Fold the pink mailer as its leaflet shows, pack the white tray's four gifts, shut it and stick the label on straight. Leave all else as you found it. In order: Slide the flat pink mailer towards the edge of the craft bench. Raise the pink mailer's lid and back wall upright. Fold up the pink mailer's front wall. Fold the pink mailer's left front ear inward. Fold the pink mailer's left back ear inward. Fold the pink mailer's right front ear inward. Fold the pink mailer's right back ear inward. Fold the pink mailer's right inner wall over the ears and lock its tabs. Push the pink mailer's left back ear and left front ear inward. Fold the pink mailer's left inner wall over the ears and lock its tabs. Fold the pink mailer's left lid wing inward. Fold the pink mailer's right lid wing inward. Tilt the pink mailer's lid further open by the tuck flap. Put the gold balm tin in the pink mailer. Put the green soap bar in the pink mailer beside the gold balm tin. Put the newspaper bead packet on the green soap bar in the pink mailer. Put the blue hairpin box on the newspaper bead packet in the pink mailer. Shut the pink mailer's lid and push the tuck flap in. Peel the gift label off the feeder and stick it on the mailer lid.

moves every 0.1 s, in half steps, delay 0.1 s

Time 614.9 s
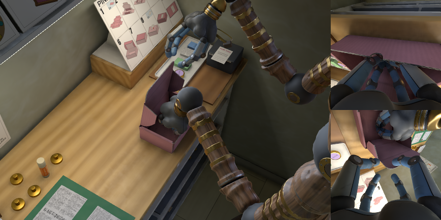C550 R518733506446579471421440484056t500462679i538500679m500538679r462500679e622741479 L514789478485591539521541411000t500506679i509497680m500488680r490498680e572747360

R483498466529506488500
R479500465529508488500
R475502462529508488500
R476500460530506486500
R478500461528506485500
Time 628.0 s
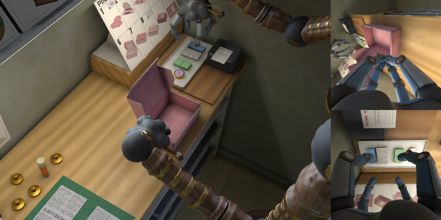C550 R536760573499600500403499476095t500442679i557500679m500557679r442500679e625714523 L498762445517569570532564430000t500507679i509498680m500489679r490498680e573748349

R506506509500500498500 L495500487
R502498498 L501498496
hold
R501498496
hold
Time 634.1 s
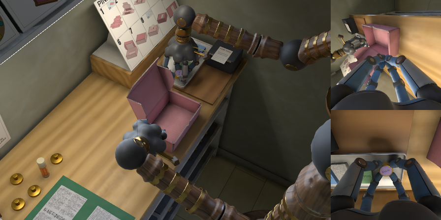C550 R524785542500600500403500476037t500473679i528500678m500529679r471500679e620727507 L497762442519567572532565431000t500507679i509498680m500489679r490498680e572748349

R523454460t500513494i484499493m500481491r519500492e514510493
R531466441500498500500t500514493i483500492m499480490r519500491
R535472430
R532478425498498498500
R529482429
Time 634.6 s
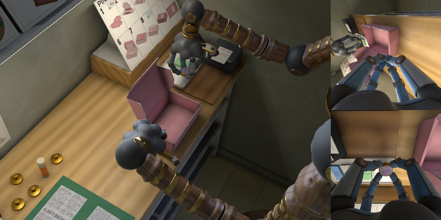C550 R530773531499600500403499475036t500473679i528500678m500529679r471500679e626731503 L497762442519567572532565431000t500507679i509498680m500489679r490498680e572748349

R525482432e518512483
R523484429e526498512
R518488432e524490523
R510492435e512490521
R496494434e493492513
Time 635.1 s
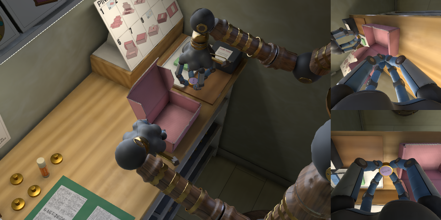C550 R536768512500600501403500475036t500473679i528500678m500529679r471500679e633734499 L497762442519567572532565431000t500507679i509498680m500489679r490498680e572748349

R482496433e479492510
R472498431e469484520
R466500429e466474534
R465500435e460464543
R462502439e454460543
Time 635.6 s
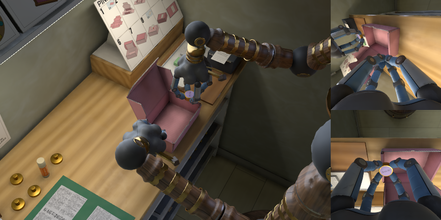C550 R530768494501600500403501475036t500473679i528500678m500529679r471500679e627730504 L497762442519567572532565431000t500507679i509498680m500489679r490498680e572748349

R459504440e449458538
R459508442e445456535
R460512447e448462524
R463520451e455482501
R466534458e465498482
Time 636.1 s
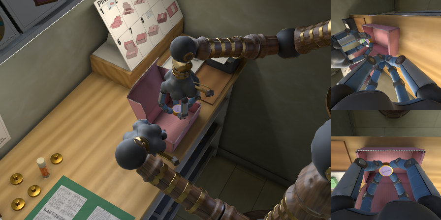C550 R519770478501600501403501475036t500473679i528500678m500529679r471500679e613719514 L497762442519567572532565431000t500507679i509498680m500489679r490498680e572748349

R471544463
R484528478
R495508493
hold
hold
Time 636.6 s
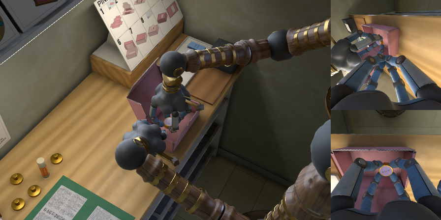C550 R513778470501600500403501474036t500473679i528500678m500529679r471500679e607719510 L497762442519567572532565431000t500507679i509498681m500489679r490498680e572748349

hold
R498510500
R496520501
R496526501
R496526501
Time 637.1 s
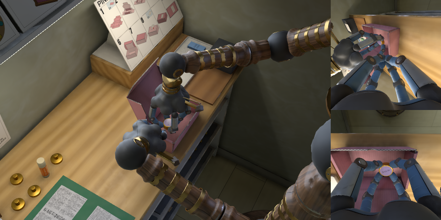C550 R512780471501600500403501475036t500473679i528500678m500529679r471500679e607720509 L497762442519567572532565431000t500507679i509498681m500489679r490498680e572748349

R498526502
R498526502t500513494r520501490
R500526502
R502524500
R502514500
